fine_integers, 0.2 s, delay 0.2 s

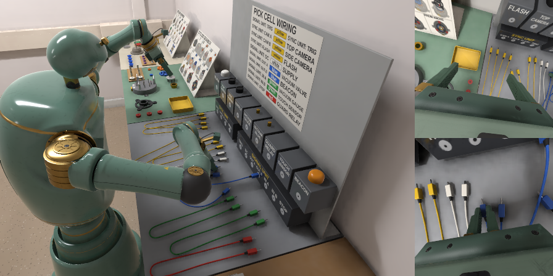R 534 -70 18, 50 5 -87, 9 -100 0, 12. L 454 382 255, 50 0 -87, 0 -100 0, 110. Camera 281 -844 742, 23 78 -58, 96 -29 0
53384,-6986,1837,-30075,-1404,-8046,1171,45422,38151,25533,30333,-52,8096,11000

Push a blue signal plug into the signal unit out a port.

53596,-7129,3082,-30079,-1409,-8042,0,45428,38158,25529,30333,-51,8096,11000
